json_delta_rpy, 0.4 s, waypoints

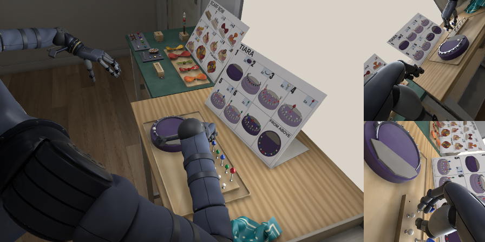R 546 -147 68, 25 -24 -94, 79 61 5, 15, tips 15 32 124, 24 62 125, 7 62 125, -10 40 66, -21 39 59. L 547 365 145, 15 -31 -94, -41 84 -35, 96, tips 15 12 123, 21 -106 124, 4 -106 125, -13 -107 122, -28 -104 102. Base. Camera 7 -477 738, 59 47 -66, 63 -78 1

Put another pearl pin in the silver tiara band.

{"right": {"position": {"x": 0.8, "y": -0.7, "z": -26.6}, "rotation": {"roll": 0.0, "pitch": -0.1, "yaw": 0.0}, "thumb": {"thumb_x": -0.1, "thumb_y": 0.2, "thumb_z": 0.3}, "index": {"index_x": 0.0, "index_y": 0.1, "index_z": 0.0}, "middle": {"middle_x": 0.0, "middle_y": 0.1, "middle_z": 0.0}, "ring": {"ring_x": 0.0, "ring_y": 0.5, "ring_z": -0.4}, "little": {"little_x": 0.1, "little_y": 0.1, "little_z": -0.5}}, "left": {"position": {"x": 0.1, "y": 0.0, "z": -0.1}, "thumb": {"thumb_x": 0.0, "thumb_y": -0.1, "thumb_z": 0.0}}}
